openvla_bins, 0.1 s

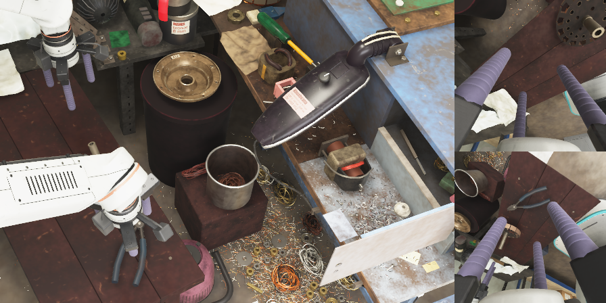R -190 145 1268, -5 42 91, 26 88 -39, 81. L -358 -144 1518, -1 62 78, 17 77 -61, 91. Camera 1723, 9 -61 -79

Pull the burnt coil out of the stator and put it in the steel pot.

120 123 138 140 134 132 153 132 135 123 127 138 134 182
